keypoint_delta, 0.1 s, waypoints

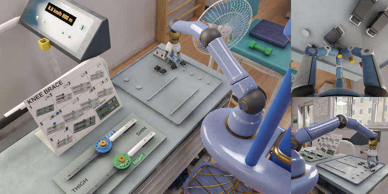R 174 1114 1383, 0 100 0, -76 0 65, 7, tips 0 -12 132, 10 6 132, -10 6 132. Base. Camera 1138, 1 72 69, 100 -1 0

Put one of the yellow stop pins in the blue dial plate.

R500497499494501507506500498t500505497i494496496m506497495 B500500500
